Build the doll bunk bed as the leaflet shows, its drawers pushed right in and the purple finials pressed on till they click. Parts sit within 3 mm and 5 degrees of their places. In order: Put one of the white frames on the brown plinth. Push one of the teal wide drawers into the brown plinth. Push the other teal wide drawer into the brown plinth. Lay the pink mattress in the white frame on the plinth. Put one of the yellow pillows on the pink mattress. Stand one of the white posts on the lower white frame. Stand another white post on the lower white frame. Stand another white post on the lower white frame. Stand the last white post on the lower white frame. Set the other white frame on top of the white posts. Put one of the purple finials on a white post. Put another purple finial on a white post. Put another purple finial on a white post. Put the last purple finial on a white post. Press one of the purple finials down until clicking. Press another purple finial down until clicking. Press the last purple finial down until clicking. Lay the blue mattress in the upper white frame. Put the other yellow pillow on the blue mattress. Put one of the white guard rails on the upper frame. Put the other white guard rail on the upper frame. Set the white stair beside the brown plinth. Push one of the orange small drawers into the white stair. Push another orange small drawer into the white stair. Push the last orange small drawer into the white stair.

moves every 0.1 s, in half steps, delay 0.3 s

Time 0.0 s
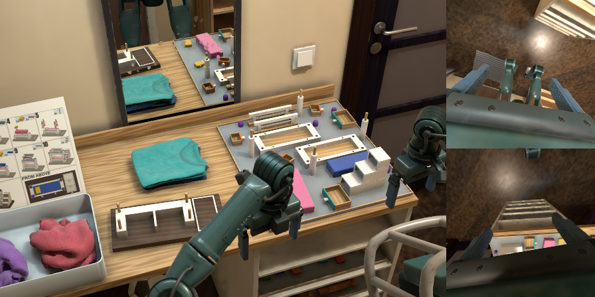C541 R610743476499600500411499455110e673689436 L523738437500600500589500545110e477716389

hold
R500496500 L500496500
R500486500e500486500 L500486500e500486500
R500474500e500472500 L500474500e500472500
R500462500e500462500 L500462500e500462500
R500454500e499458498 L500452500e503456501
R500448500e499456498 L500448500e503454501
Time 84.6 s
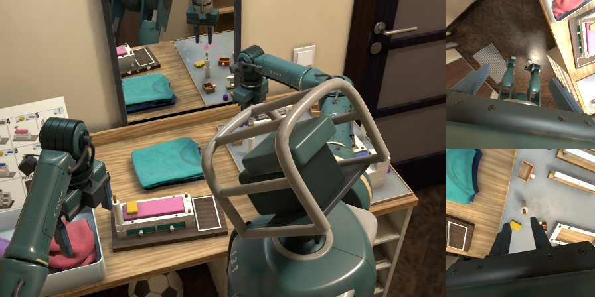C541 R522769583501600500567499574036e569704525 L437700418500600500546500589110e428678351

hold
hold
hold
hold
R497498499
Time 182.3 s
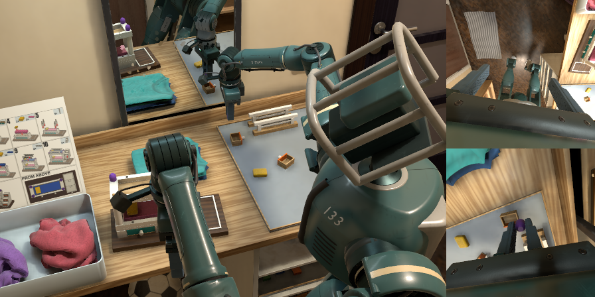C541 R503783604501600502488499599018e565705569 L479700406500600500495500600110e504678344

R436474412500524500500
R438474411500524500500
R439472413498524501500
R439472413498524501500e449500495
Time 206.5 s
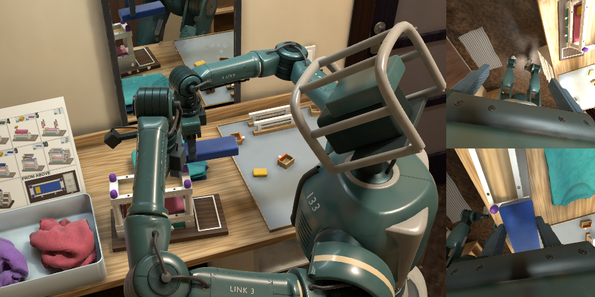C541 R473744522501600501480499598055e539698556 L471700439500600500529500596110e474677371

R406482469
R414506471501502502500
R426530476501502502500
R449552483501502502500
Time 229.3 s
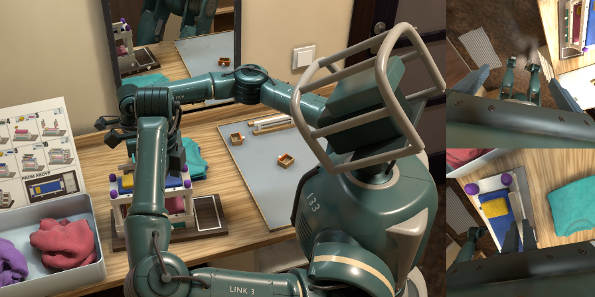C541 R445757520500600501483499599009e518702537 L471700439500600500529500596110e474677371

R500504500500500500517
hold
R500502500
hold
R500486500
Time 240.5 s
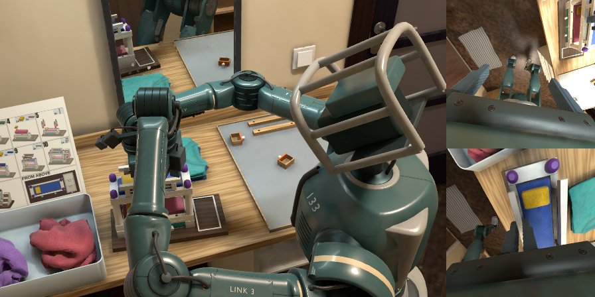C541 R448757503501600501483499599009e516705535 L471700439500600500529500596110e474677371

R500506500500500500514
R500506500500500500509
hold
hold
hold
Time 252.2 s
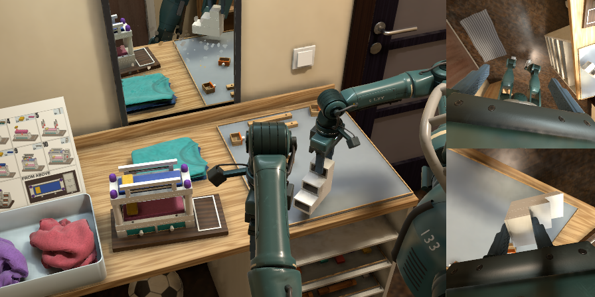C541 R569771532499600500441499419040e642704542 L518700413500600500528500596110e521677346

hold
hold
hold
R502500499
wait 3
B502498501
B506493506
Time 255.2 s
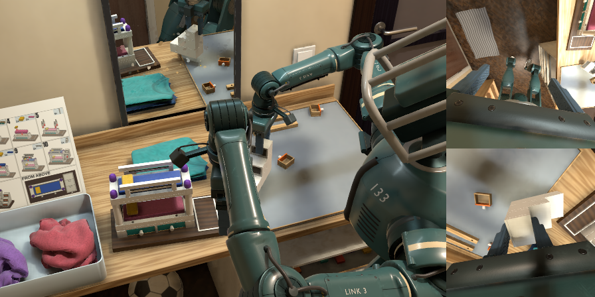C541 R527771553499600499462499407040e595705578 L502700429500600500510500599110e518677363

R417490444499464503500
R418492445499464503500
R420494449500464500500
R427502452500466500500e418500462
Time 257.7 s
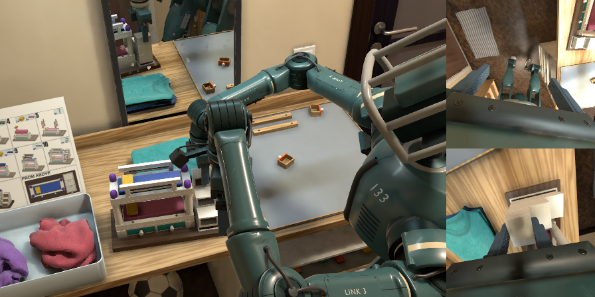C541 R487775530497600497518498402040e554709564 L501700429501600500510500599110e517677363

R501508502
R501506502
R504502502
R506500506
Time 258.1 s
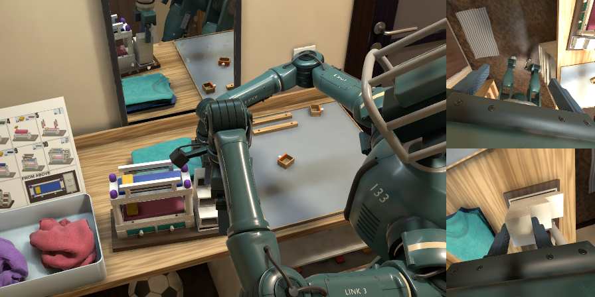C541 R488777530491599493518495402040e559710567 L501700429500600500510500599110e517677363

R506500506
R501500502502500496500
R497500499507500492500
R494502497507500489500
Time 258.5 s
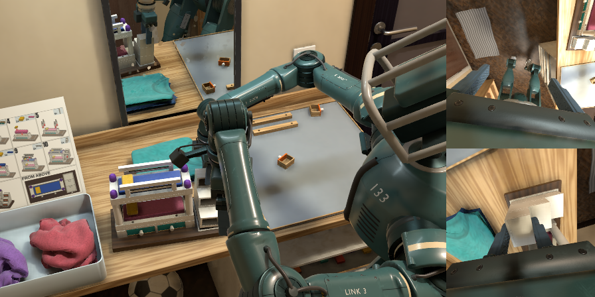C541 R488777531491599493518495402040e560710567 L501700429500600500510500599110e517677363

R493502495507500489500
R494502494507500492500
R495504496
R496504498
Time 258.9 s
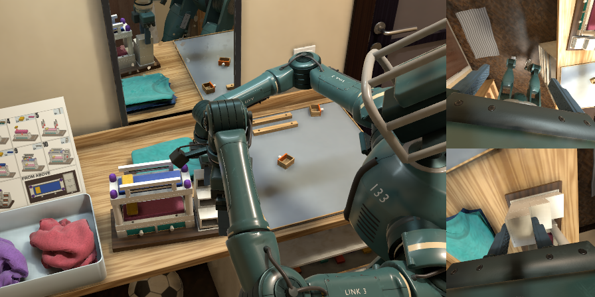C541 R487777530497600497518498402040e555710564 L501700429500600500510500600110e517677363

R495504496500500500500
hold
hold
hold
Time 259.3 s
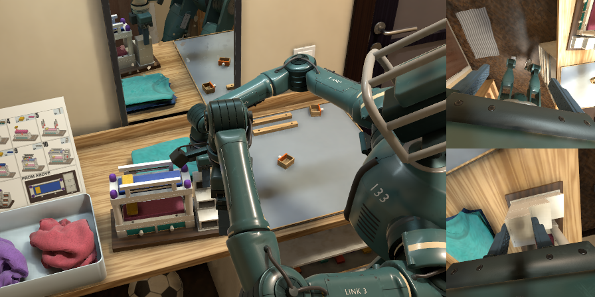C541 R487778530500600499518500402040e553711563 L501700429500600500510500599110e517677363

R499504498498500501514
R499504498498500501508
hold
hold
R500496500
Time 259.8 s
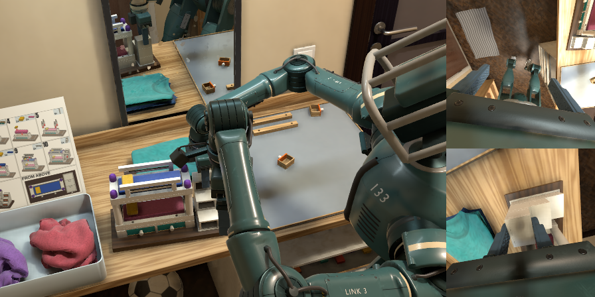C541 R486778529500600500518500402044e552711562 L501700429500600500510500599110e517677363

R500476500
R502454503500502500500
R512440514500516500500
R525440527500532500500
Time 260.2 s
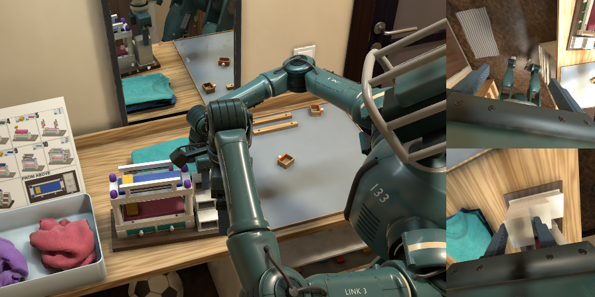C541 R486778529500600499518499402048e553711563 L501700429500600500510500599110e517677363

R544458549500548500500
R561486566500560500500
R570506578499564498500
R573516580499566498500
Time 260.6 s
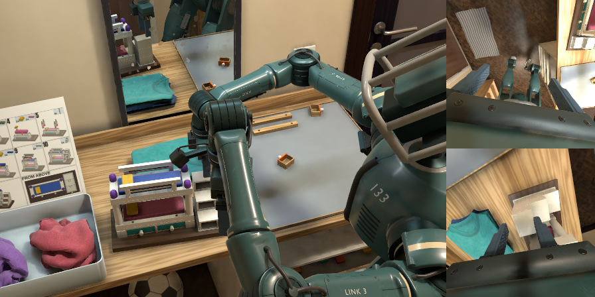C541 R490766533499600499502499400048e560706567 L501700429500600500510500599110e517677363

R572518578500564500500
R574518577500564500500
R572516578500564500500
R570516578499564498500
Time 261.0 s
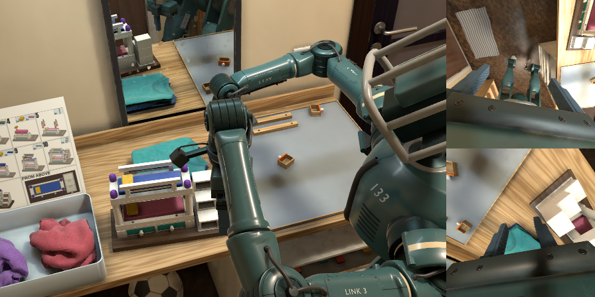C541 R503767548499600499460499408048e573706574 L501700429501600500510500599110e517677363

R570516578499566498500
R572518578502566499500
R572518578502564499500
R572518577500562500500
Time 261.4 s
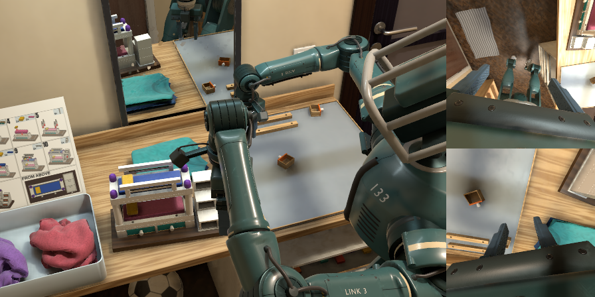C541 R521771566499600499419499442048e596705578 L501700429501600500510500599110e517677363

R572518578500564500500
R573518580500564500500e555494492
R572516578500564500500e548498491
R572516578500564500500e545498490
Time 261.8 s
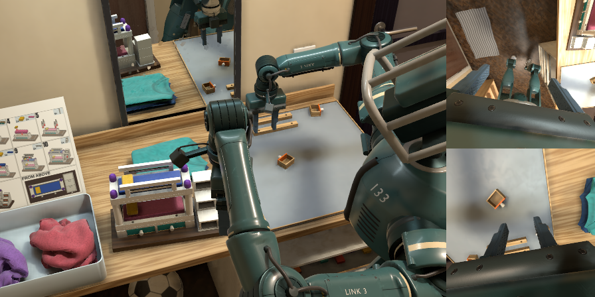C541 R537775583499600500401499486048e611702577 L501700429501600500510500599110e517677363

R572518577500564500500
R573518576502564499500
R574518577502564499500
R573516580500564500500
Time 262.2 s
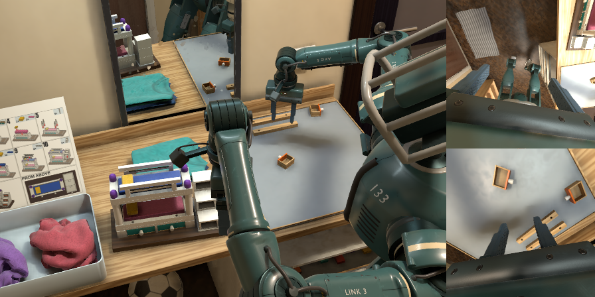C541 R552778600499600500406499534048e620701575 L501700429500600500510500599110e517677363

R572516578500564500500
R570516578502564499500
R572518578502564499500e493510504
R572518578500564500500e485516506
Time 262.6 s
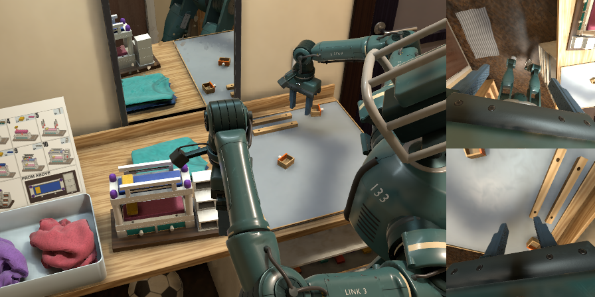C541 R568782617499600501433499574048e623700574 L501700429500600500510500599110e517677363

R565526569500560500500
R555534560502552499500
R533536537502532499500
R513534515502514499500
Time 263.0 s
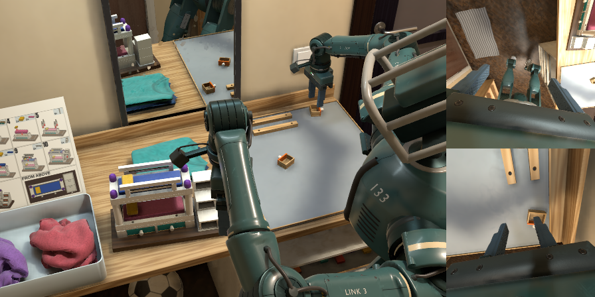C541 R583786633500600500475500597048e619703575 L501700429500600500510500599110e517677363

R502522503
hold
R500502500500500500500
hold
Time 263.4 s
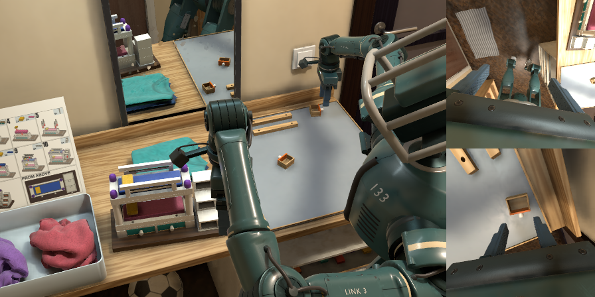C541 R589793640501600501496499600048e613705577 L501700429500600500510500599110e517677363

R500500500
R500502500500500500481
R500516500
R497528499
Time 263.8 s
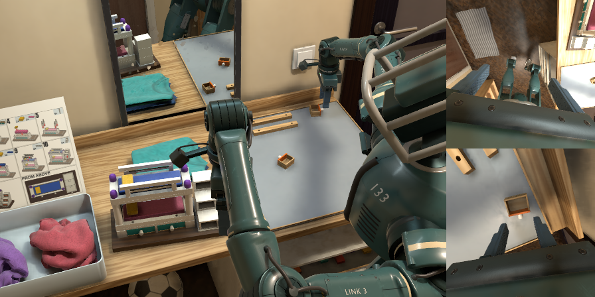C541 R589794640501600501496499600048e612705577 L501700429500600500510500599110e517677363

R497532499
R498528501
R501522502
R501522502
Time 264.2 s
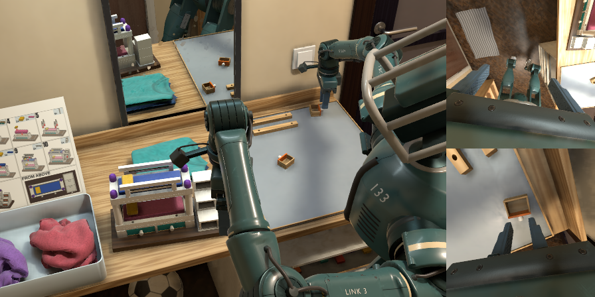C541 R589798640501600501496499600029e608706577 L501700429500600500510500599110e517677363

R500512500
hold
R500500500
hold
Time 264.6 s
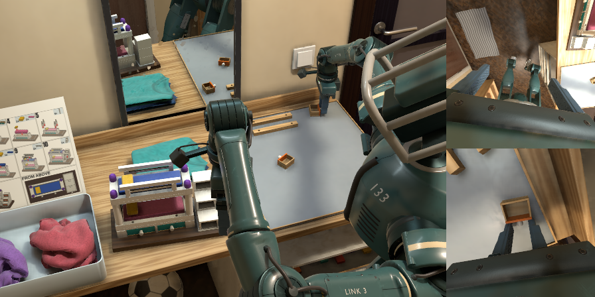C541 R589803640501600501496499600029e604708578 L501700429500600500510500599110e517677363

hold
R500500500500500500471
hold
hold
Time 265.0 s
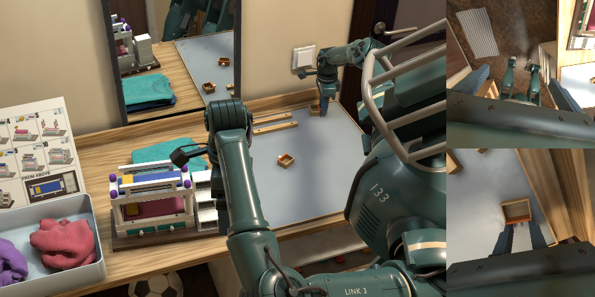C541 R589803640501600501496499600029e604708578 L501700429500600500510500599110e517677363

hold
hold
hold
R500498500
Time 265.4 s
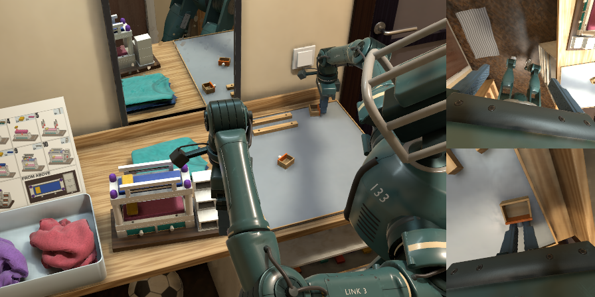C541 R589803640501600501496499600011e604708578 L501700429500600500510500599110e517677363

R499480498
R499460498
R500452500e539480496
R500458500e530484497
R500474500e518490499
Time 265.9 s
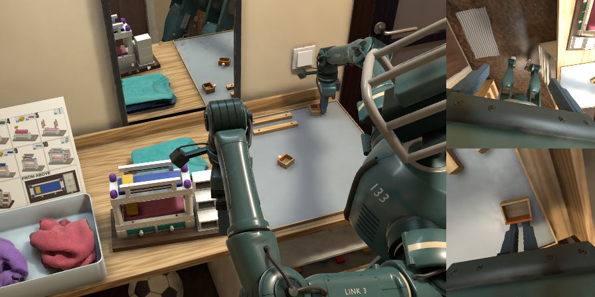C541 R589800640501600501496499600010e608706577 L501700429501600500510500599110e517677363

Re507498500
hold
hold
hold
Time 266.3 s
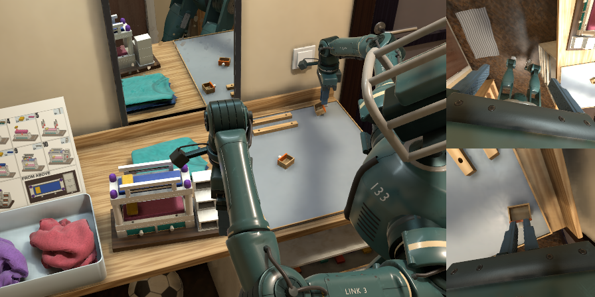C541 R589793640501600501496499600010e613704577 L501700429500600500510500600110e517677363

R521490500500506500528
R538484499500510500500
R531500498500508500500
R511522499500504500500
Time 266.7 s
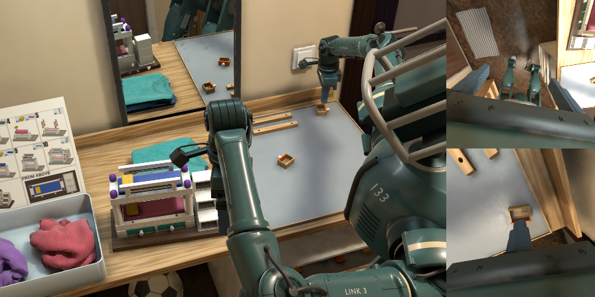C541 R589792640501600501496499600000e614704576 L501700429500600500510500599110e517677363

R500522500
hold
hold
hold
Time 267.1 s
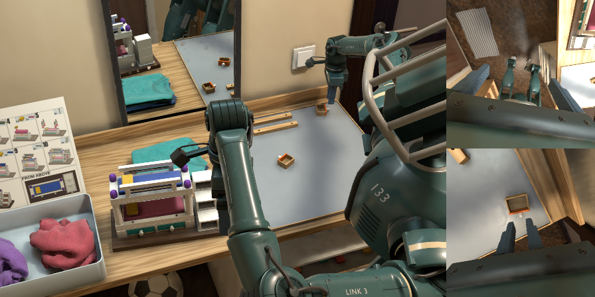C541 R594794639501600501502499600028e615704576 L501700429500600500510500599110e517677363

R497514499
R497528499
R497532499
R500528500
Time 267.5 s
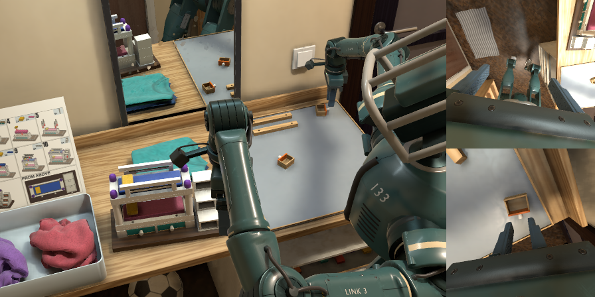C541 R594794640501600501502499600028e614704576 L501700429500600500510500599110e517677363

R501522502
R500526500
R501514502
hold
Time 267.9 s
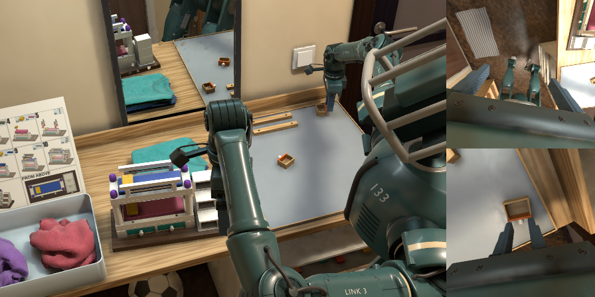C541 R594800639501600501502499600028e609706577 L501700428500600500510500600110e517677363

hold
hold
R500500500500500500472
hold
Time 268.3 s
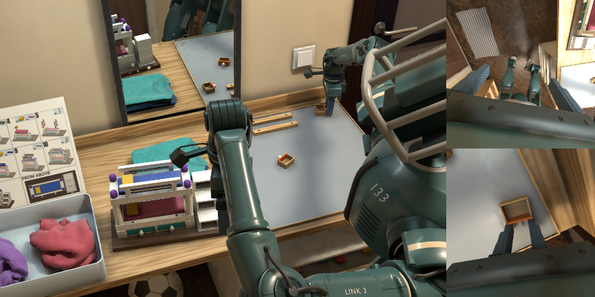C541 R594803639501600501502499600028e607707577 L501700429500600500510500599110e517677363

hold
hold
hold
hold
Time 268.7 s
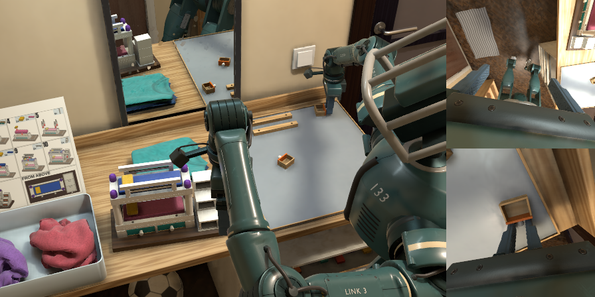C541 R594803639501600501502499600014e607707577 L501700429500600500510500599110e517677363

R500498500
R500480500
R500462500e533480497
R502452499e532476496 Le500498500
R499458498
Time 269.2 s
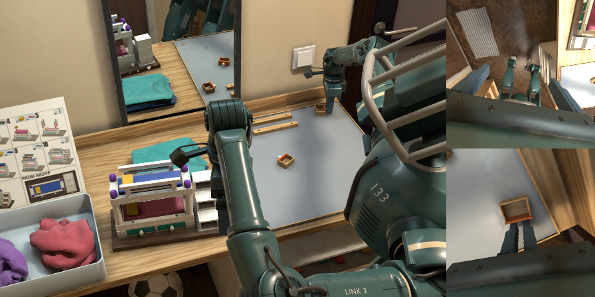C541 R594802639501600501502499600010e609706577 L501700429500600500510500599110e517677363

R500476500
R498492501
hold
hold
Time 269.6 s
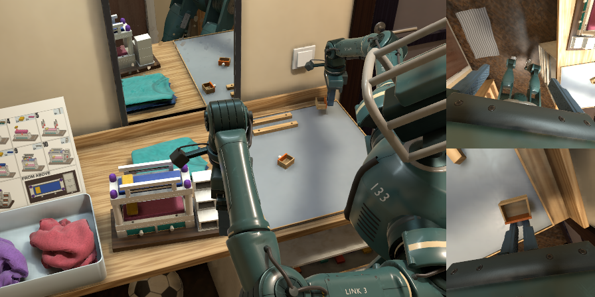C541 R594794639501600501502499600010e614702576 L501700429500600500510500600110e517676363

R482494476500508500500
R463488452500514500500
R448482433500520500500
R438480420500524500500
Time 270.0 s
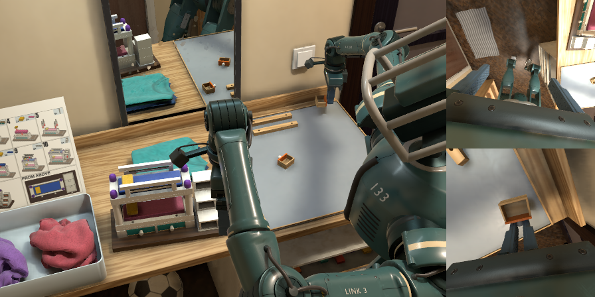C541 R594793639501600501502499600010e616701576 L501700429500600500510500599110e517676363

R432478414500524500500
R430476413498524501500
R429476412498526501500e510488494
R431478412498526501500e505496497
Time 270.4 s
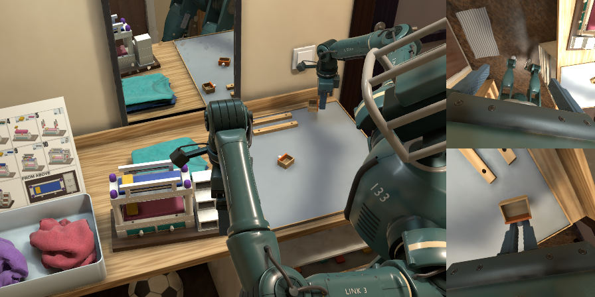C541 R582789624501600502517498598010e623694573 L501700429500600500510500599110e517676363

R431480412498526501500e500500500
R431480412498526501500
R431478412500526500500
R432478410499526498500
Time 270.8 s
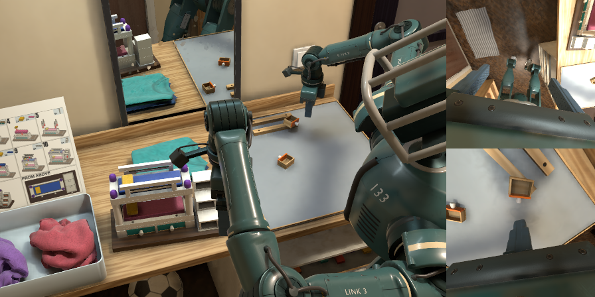C541 R567784605501600501535498594000e624692573 L501700429501600500510500599110e518677363

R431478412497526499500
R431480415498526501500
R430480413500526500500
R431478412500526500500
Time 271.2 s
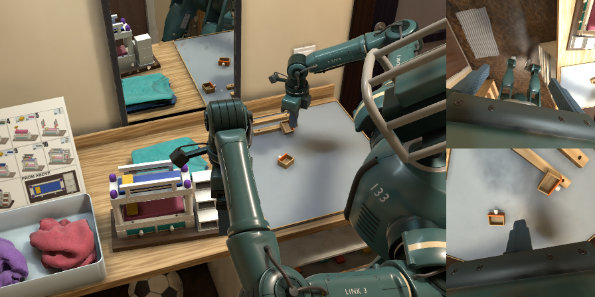C541 R552779586501600501552498585000e619694575 L501700429500600500510500600110e517677363

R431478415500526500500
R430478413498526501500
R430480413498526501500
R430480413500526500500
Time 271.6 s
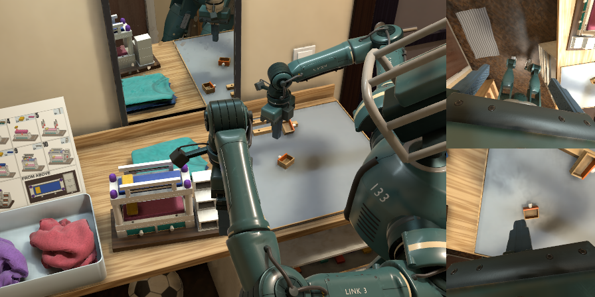C541 R537774567501600501568498574000e607701577 L501700429500600500510500599110e517677363

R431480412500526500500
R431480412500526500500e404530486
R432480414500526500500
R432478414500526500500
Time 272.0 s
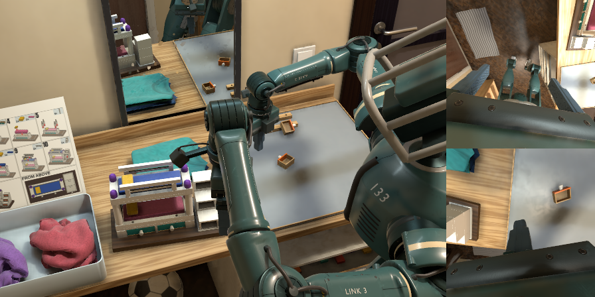C541 R522770549501600501580499559000e589710577 L501700429500600500510500599110e518677363

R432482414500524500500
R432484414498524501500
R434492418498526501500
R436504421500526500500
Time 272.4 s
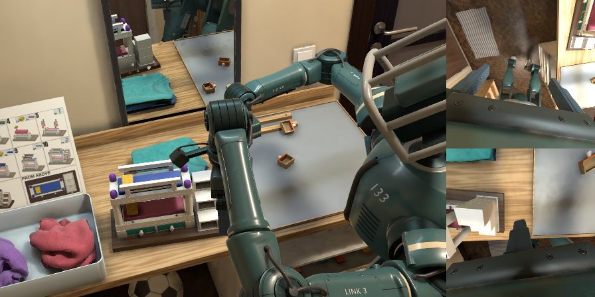C541 R507765530502600500590498543000e567715570 L501700429500600500510500599110e518677363

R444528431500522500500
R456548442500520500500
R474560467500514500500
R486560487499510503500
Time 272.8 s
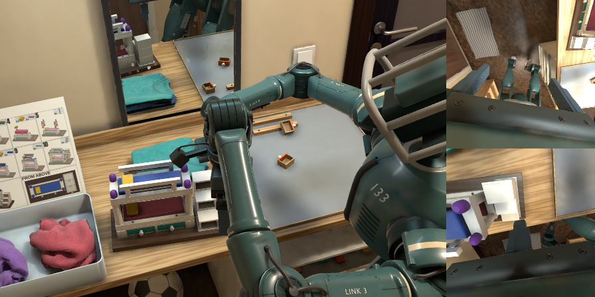C541 R493765513502600500597498525000e549719559 L501700429500600500510500599110e518677363

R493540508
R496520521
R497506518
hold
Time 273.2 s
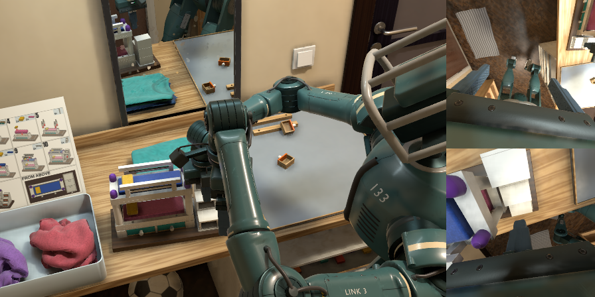C541 R488777507502600499599499516000e547724554 L501700429500600500510500599110e518677363

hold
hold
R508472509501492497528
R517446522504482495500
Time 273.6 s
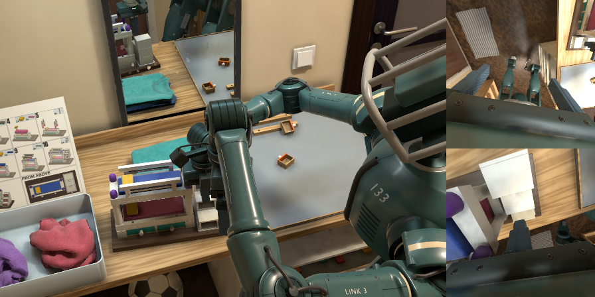C541 R487778509501600499599499516000e547724555 L501700429500600500510500599110e518677363

R530448540506474494500
R542468554505468493500
R549486566507464492500
R554500570508464493500
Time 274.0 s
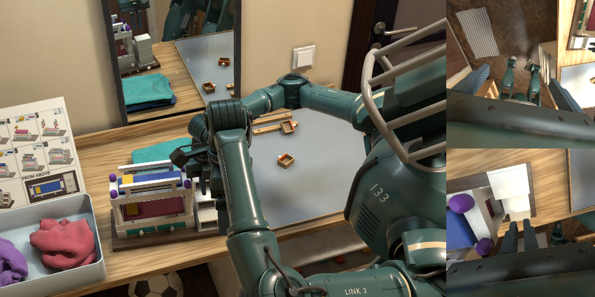C541 R491770514503600502596496527021e549720558 L501700428500600500510500599110e518677363

R554510570508464493500
R554514570508464493500
R555516572510464494500
R553518573510466494500
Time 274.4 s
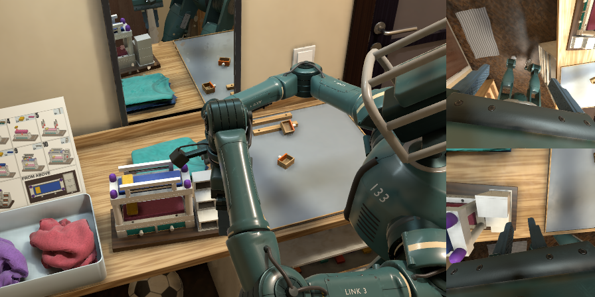C541 R502769529507599509585490551028e561717567 L501700429500600500510500599110e518677363

R553516573509466495500
R554516575510464497500
R554516575510464497500
R552516571510464497500
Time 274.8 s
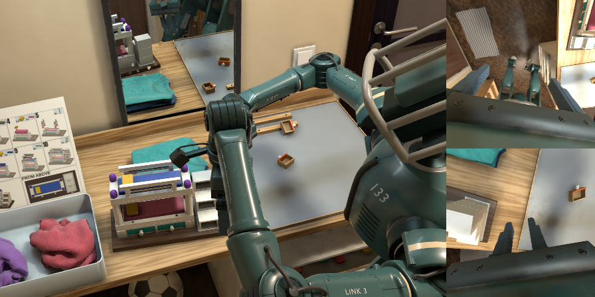C541 R514773544507598517569482571028e575714574 L501700429501600500510500599110e518677363

R552514571511464499500
R553512573510464501500
R553514573510464501500
R551514572510466501500
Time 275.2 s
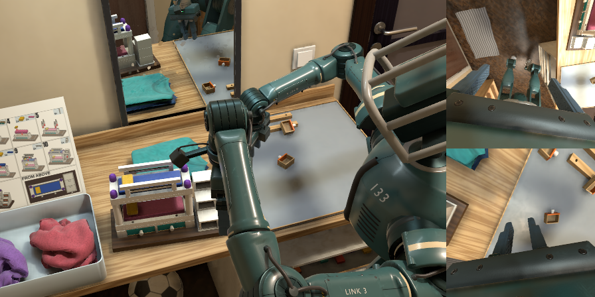C541 R525776560503596526547475585028e592709577 L501700429501600500510500599110e518677363

R551514572510466501500
R551514570510464501500
R552516571511464503500e572464484
R552516574509464504500
